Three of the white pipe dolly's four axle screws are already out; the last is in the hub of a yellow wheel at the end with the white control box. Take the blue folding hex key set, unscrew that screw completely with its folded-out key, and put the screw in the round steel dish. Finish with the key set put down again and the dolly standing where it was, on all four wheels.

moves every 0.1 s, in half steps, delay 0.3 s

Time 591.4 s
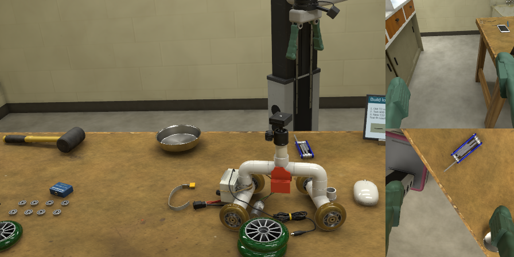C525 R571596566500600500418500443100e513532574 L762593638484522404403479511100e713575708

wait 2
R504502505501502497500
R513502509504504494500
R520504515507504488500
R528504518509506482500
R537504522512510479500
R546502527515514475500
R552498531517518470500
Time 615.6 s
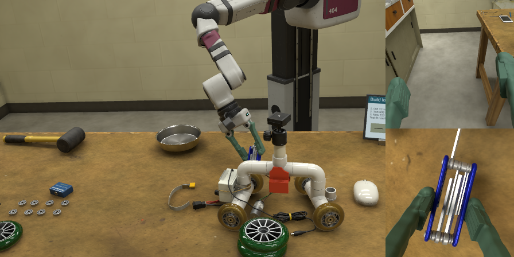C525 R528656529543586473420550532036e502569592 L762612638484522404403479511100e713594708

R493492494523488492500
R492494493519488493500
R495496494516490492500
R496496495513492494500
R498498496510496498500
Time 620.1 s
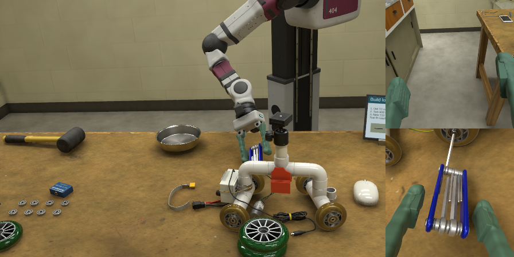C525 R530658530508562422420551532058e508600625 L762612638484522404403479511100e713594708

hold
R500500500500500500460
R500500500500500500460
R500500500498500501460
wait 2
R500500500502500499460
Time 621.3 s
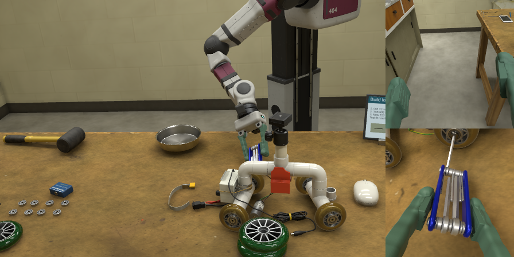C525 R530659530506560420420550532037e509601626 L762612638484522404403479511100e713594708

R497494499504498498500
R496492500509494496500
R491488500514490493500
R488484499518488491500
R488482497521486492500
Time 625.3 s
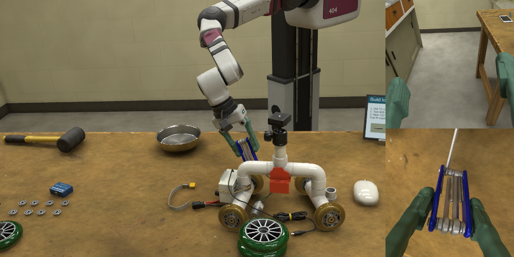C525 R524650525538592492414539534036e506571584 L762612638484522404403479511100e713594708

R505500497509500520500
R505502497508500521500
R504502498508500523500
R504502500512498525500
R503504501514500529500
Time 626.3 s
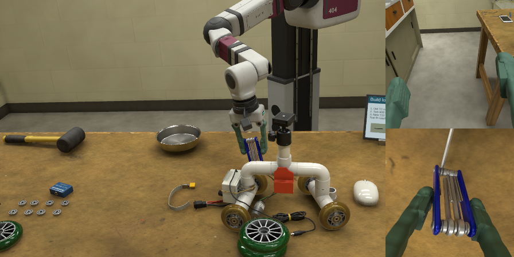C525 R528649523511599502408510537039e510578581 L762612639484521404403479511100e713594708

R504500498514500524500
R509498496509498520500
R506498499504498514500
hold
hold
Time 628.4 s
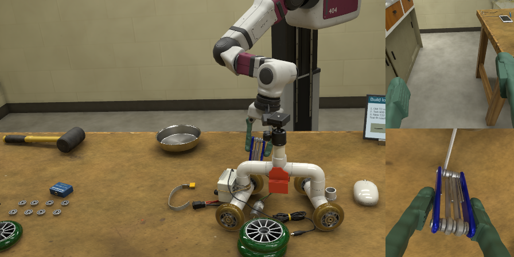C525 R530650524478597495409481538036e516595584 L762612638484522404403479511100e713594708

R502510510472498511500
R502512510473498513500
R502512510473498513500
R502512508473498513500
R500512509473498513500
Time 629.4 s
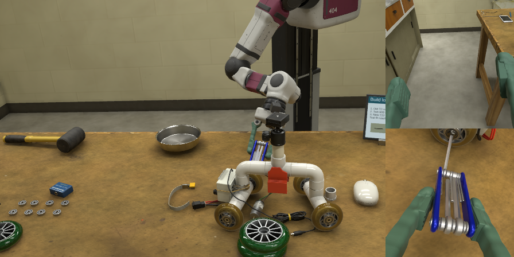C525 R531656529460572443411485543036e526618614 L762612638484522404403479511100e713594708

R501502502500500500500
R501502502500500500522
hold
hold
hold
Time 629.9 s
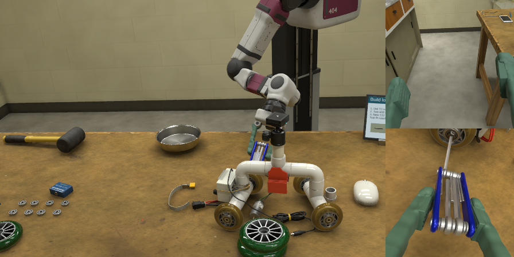C525 R531657529459569440411485543036e527619617 L762612638484522404403479511100e713594708

hold
hold
hold
hold
R499500498505500496500
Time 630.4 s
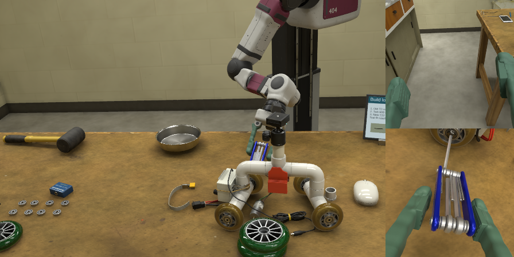C525 R531657529459569440411485543048e528619617 L762612638484522404403479511100e713594708

R497498499511500490500
R496498497517498485500
R496500495524498480500
R496500495527498478500
R496498497528498480500
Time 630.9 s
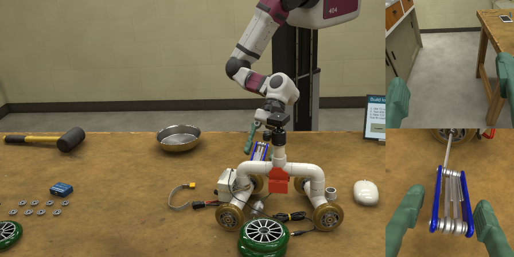C525 R531657529462573443411486543058e525618615 L762612638484522404403479511100e713594708

R499498498528498480500
R499500498529498482500
R497500499530500484500
R498500496530500484500
R498498496526500485500
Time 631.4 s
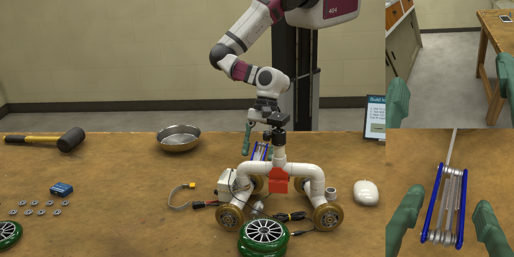C525 R530656528477590462408493538058e512602602 L762612638484522404403479511100e713594708

R499498498520500491500
R500500500513500494500
hold
R501500502502500499500
hold
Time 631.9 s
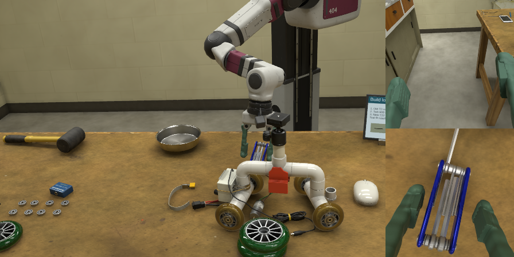C525 R530656527489598486407495537058e510591591 L762612638484522404403479511100e713594708

R500500500
R502498499504502500492
R505498496512504501500
R506498495512502503500
R504498498
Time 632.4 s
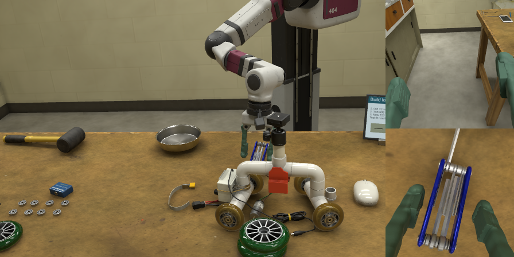C525 R530656527491599488407495537058e510590589 L762612638484522404403479511100e713594708

hold
hold
R498500501500502500460
R500500500500502500460
R502500499500500500460
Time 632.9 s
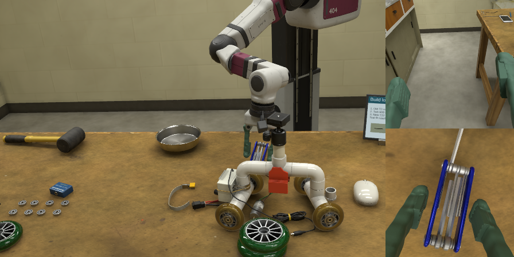C525 R531656527489599495408492538050e513593586 L762612638484522404403479511100e713594708

R500500500500500500462
hold
hold
hold
R500500500
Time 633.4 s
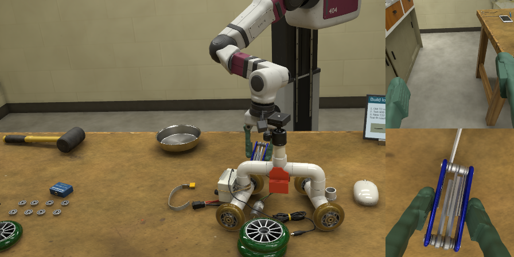C525 R531656527489599495408492538037e513593586 L762612638484522404403479511100e713594708

R500502500498500501500
R501504502493498503500
R501506502484498508500
R502508504477500508500
R502508504474500510500
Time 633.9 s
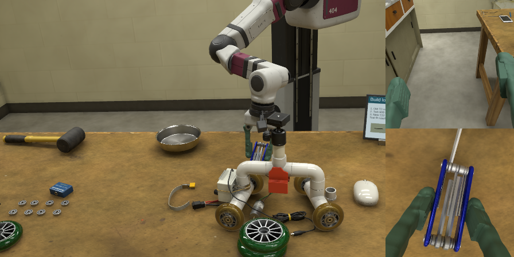C525 R531656527488599494408491539036e513593586 L762612638484522404403479511100e713594708

R502510504472500511500
R502512504473498513500
R501512502475498512500
R501510502475500512500
R501510502475500512500
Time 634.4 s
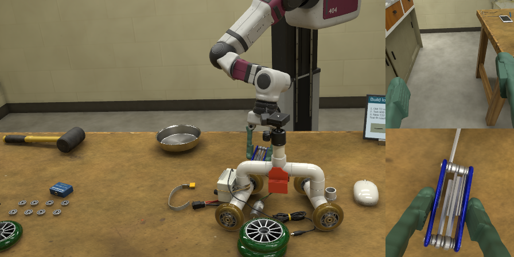C525 R531659528479593470409492540036e513601597 L762612638484522404403479511100e713594708

R501510502476500511500
R501508502482500509500
R501500502495500503500
R501490502509500496500
R503484501516502492500
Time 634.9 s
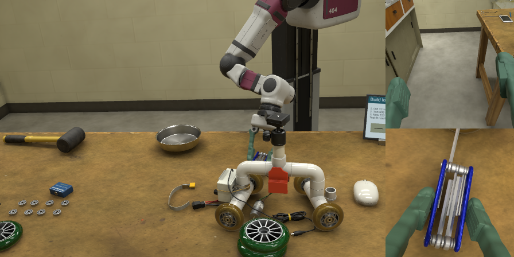C525 R531661528469580449409492541036e521614610 L762612638484522404403479511100e713594708

R502484499516502492500
R502486499511500495500
R500492500505500497500
hold
hold
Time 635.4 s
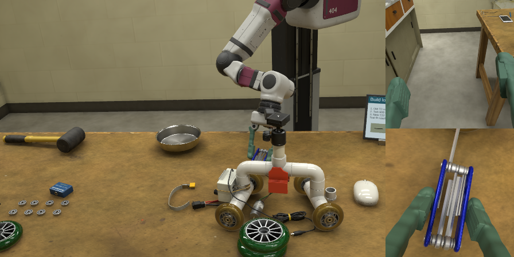C525 R532659528472585456409492542036e518610606 L762612638484522404403479511100e713594708

hold
hold
hold
R502496499509502514500
R504494498516502525500
R505496497516502530500
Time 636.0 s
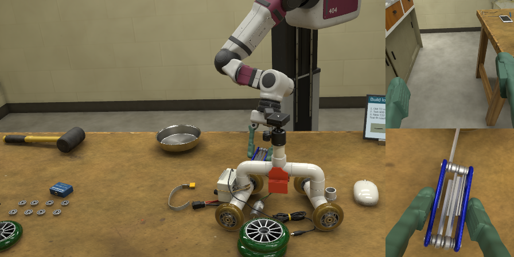C525 R532658528473587458409492541036e517608605 L762612638484522404403479511100e713594708

R504498498515500533500
R504498498515500533500
R502498499515500533500
R502498499515498533500
R504498498517500532500
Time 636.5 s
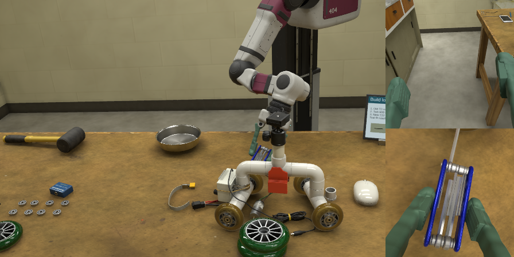C525 R532657528454583468414468540036e530618599 L762612638484522404403479511100e713594708

R504498498516500530500
R504500498515500531500
R504500498515498533500
R504500498517498532500
R504500498516500530500
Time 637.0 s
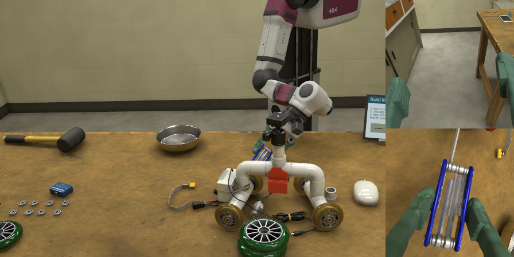C525 R533657527430569480429438534036e548625594 L762612638484522404403479511100e713594708

R502500499516500530500
R502500499516500530500
R504502498516500530500
R504502498516500530500
R504502498515498528500
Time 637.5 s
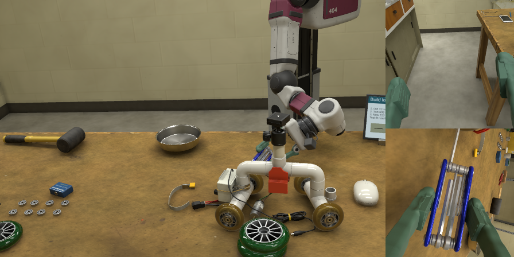C525 R534657527412546488452415523036e561626589 L762612638484522404403479511100e713594708

R502502499515498528500
R502502499515500526500
R504500503
R503500505503500496500
R502500508499500494500
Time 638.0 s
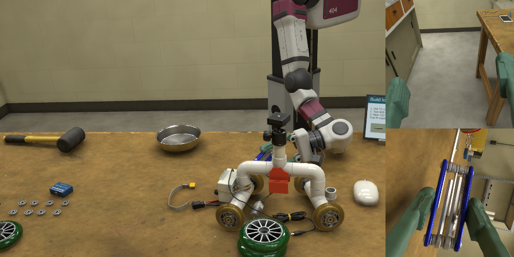C525 R535657527402519492481403511036e571623583 L762612638484522404403479511100e713594708

R500502509500500496500
R500500504
hold
hold
hold
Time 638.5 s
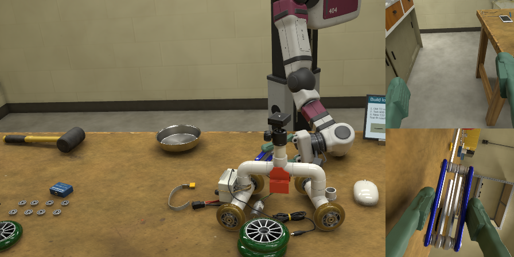C525 R535657528402516492483402508036e573624583 L762612638484522404403479511100e713594708

R500496500493502486500
R500494500487502473500
R501494502486500471500
R499498503486500471500
R496500502486502471500
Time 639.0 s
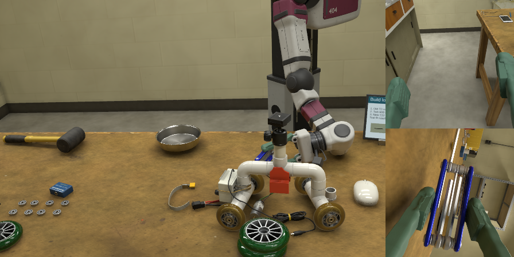C525 R535657528402521493479403510036e571624585 L762612638484522404403479511100e713594708

R496500500486502471500
R496500502485500469500
R496498502484500470500
R496498502485502472500
R496500502486502471500
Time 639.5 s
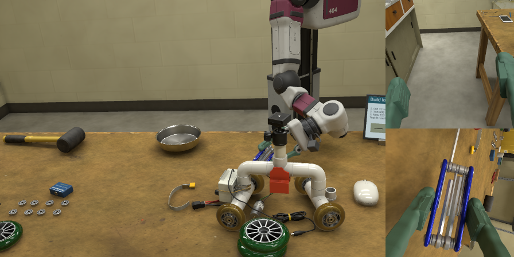C525 R535656528412547489452415522036e561626590 L762612638484522404403479511100e713594708

R496500502485500469500
R496500502485500469500
R498500501486500471500
R498500501486500471500
R496500502485500469500
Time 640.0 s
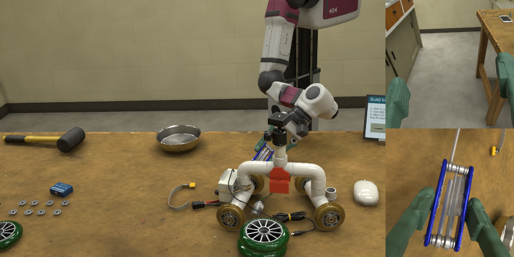C525 R534656529429568481430436533036e549625594 L762612638484522404403479511100e713594708

R496500502486500471500
R498500501491500482500
hold
hold
hold
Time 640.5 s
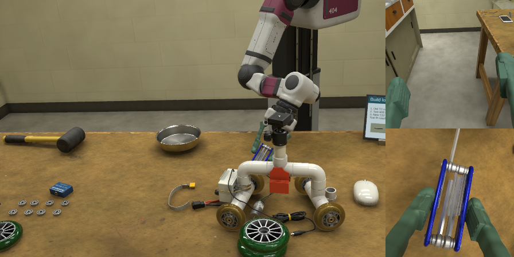C525 R533657529451582471416463539036e534620599 L762612638484522404403479511100e713594708

hold
R498502501494500487500
R498504501488500475500
R496502502485498469500
R496502502485498467500
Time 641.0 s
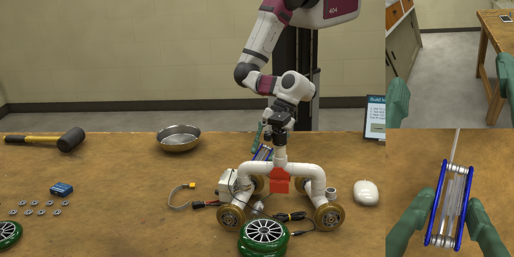C525 R533657529453583470415466540036e532619599 L762612638484522404403479511100e713594708

R499502503485500467500
R501502502485500467500
R498500501485500467500
R498500501485500467500
R499502503485500467500
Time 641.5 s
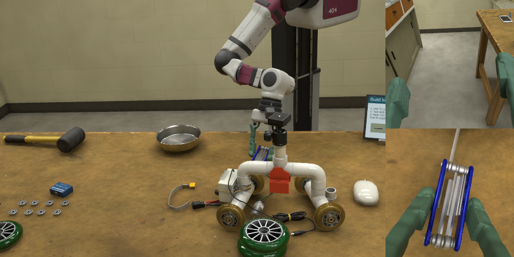C525 R533658529476588459409495542036e516607605 L762612638484522404403479511100e713594708

R498502501485500469500
R498502501485498469500
R498502501485498469500
R498502501485500467500
R498502501485500469500
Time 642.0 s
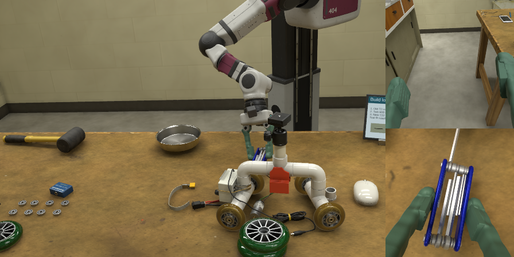C525 R532659529503585447413528541036e505594611 L762612638484522404403479511100e713594708

R500502500488500479500
R500500500491500486500
R499500498496500491500
R499500498497500493500
hold
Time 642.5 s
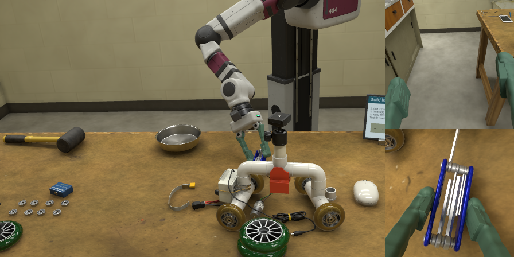C525 R532659529525574437424555535036e503591616 L762612638484522404403479511100e713594708

hold
hold
R502500499
hold
R502500499499500498500
R500500500498500496500
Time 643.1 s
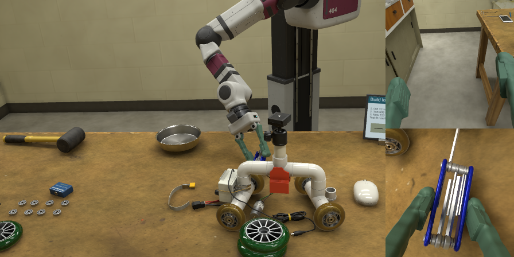C525 R532660529529570435428560533036e503591617 L762612638484522404403479511100e713594708

R499500498498500496500
R497500499498500496500
R498500496497500495500
R498500496497502495500
R497502495497502495500
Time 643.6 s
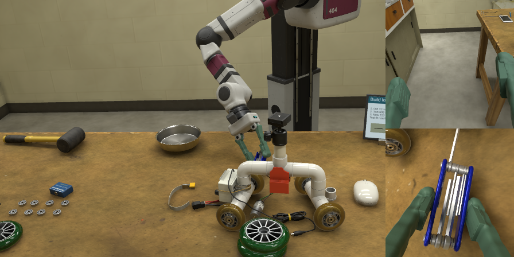C525 R532660529530569435429562533036e503592617 L762612638484522404403479511100e713594708

hold
R496502497499500498500
R498500496
hold
hold
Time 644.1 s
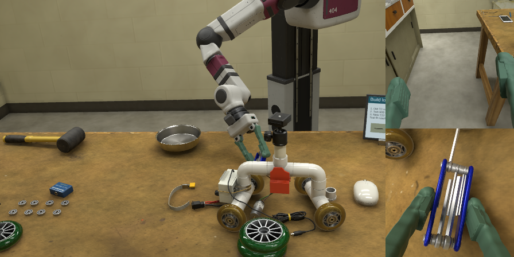C525 R532660528533566433432566531036e504592617 L762612638484522404403479511100e713594708

R497500499503500505500
R497500504505498511500
R500500504510498522500
R503496505513498527500
hold
